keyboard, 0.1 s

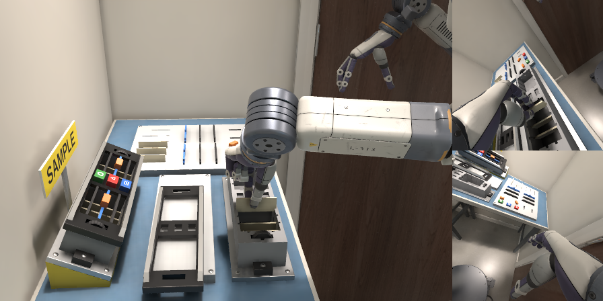R 360 332 1071, 9 98 -18, -97 13 20, 96, tips 15 -12 123, 21 106 124, 4 106 125, -13 107 122, -28 104 102. L 53 406 648, -7 100 4, 9 5 -99, 0, tips 14 -40 124, 23 -53 126, 6 -54 125, -10 -43 56, -22 -42 51. Base. Camera 470, 0 44 90, 100 -1 0

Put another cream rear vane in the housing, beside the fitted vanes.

L> f2
